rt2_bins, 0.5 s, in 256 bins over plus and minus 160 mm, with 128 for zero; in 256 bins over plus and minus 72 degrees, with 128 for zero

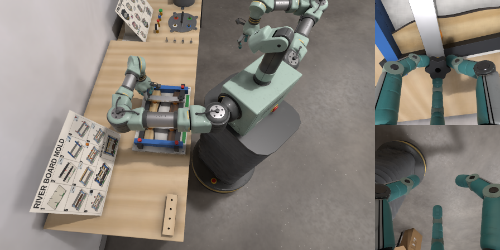R 334 -355 170, 0 1 -100, -29 -96 -1, 64, tips 0 -40 147, 35 20 147, -35 20 146. L 478 297 102, 0 0 -100, -88 47 0, 28, tips 0 23 146, 19 -11 146, -18 -10 146. Base. Camera -154 519 1002, 34 -27 -90, -65 -76 -1

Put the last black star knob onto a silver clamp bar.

0 128 128 128 128 128 128 140 128 128 128 128 128 128 128 128 128 128 128 128 128 128 55 231 128 128 128 128 128 128 128 128 128 128 128 128
